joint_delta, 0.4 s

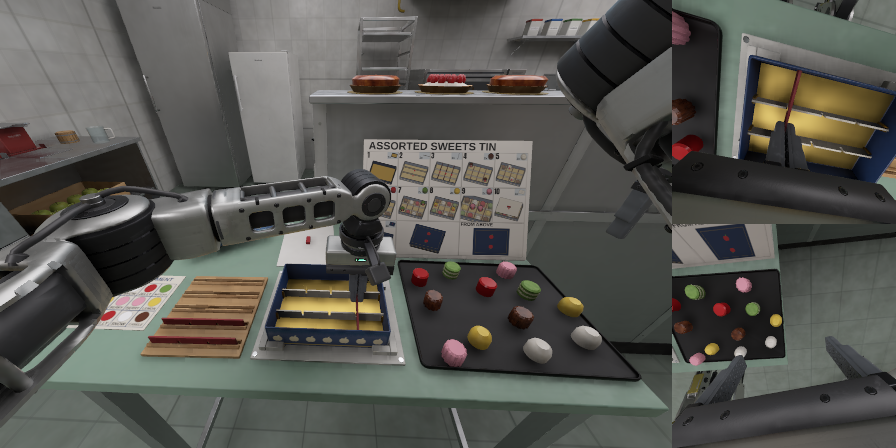R joints 122 1 99 80 57 87 102, 382 -525 1070, 0 0 -100, 0 -100 0, 110. L joints 89 -1 -90 75 89 -90 68, 433 -80 913, 0 0 -100, 14 99 0, 2. Torso joints 375. Base. Camera 129 -9 1269, 84 -9 -54, -10 -99 0

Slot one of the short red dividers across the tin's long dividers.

L478499487496482518498498 B500500500
